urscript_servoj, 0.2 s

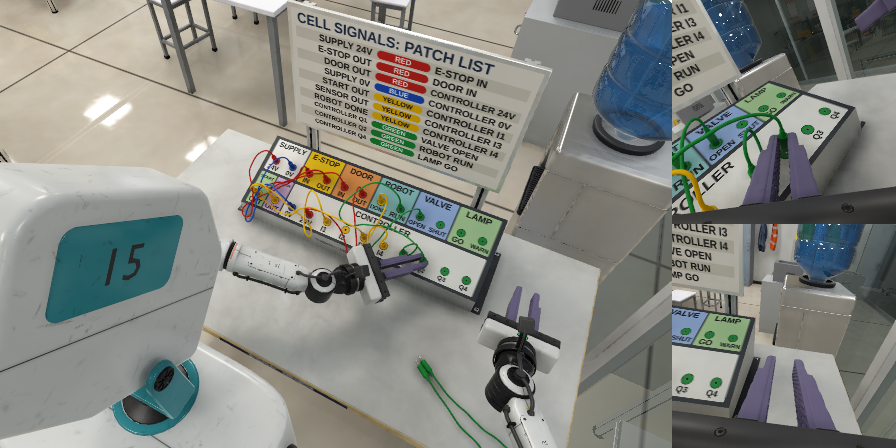R joints 105 85 -122 116 6 -31 -92, 593 -411 174, 94 0 -34, 0 -100 0, 23. L joints 69 6 -99 76 -20 -34 -96, 629 -177 91, 76 -62 -21, -65 -71 -27, 11. Torso joints 342. Base. Camera 15 -272 981, 55 29 -79, 47 -88 0
servoj([1.8387, 1.4778, -2.1373, 2.0315, 0.1038, -0.5380, -1.6124]) # right
rq_move(208) # right
servoj([1.2043, 0.1048, -1.7349, 1.3281, -0.3444, -0.5974, -1.6763]) # left
rq_move(233) # left
set_torso([0.342])
set_base([0.000, 0.000, 0.0000])

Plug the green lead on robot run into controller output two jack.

servoj([1.8379, 1.4756, -2.1375, 2.0287, 0.1041, -0.5369, -1.6114]) # right
servoj([1.1921, 0.0942, -1.7345, 1.2976, -0.3547, -0.5836, -1.6700]) # left
rq_move(255) # left
set_base([0.000, 0.000, 0.0002])
